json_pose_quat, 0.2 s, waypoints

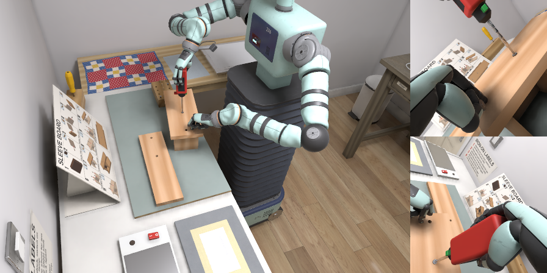R 417 21 1145, 3 7 -100, 89 45 5, 28, tips -11 20 99, 21 55 104, 8 66 105. L 417 132 987, 26 -28 -92, -78 50 -37, 0, tips 18 -37 68, 14 -44 106, 5 -36 62. Base. Camera 803 979 1867, -33 -63 -70, -91 42 5
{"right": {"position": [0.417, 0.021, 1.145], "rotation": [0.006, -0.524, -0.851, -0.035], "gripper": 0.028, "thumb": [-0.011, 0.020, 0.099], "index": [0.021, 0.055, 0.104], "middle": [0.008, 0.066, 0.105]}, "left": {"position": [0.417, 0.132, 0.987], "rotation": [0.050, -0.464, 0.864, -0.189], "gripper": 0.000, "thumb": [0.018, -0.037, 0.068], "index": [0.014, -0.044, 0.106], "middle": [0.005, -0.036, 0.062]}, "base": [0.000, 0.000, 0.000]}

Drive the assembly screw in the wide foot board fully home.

{"right": {"position": [0.420, 0.020, 1.134], "rotation": [0.008, -0.538, -0.842, -0.026], "gripper": 0.013, "thumb": [0.016, 0.063, 0.079], "index": [0.017, 0.030, 0.092], "middle": [0.004, 0.044, 0.098]}, "left": {"position": [0.419, 0.131, 0.972], "rotation": [0.044, -0.466, 0.866, -0.179], "thumb": [0.018, -0.038, 0.068], "index": [0.014, -0.044, 0.105]}}
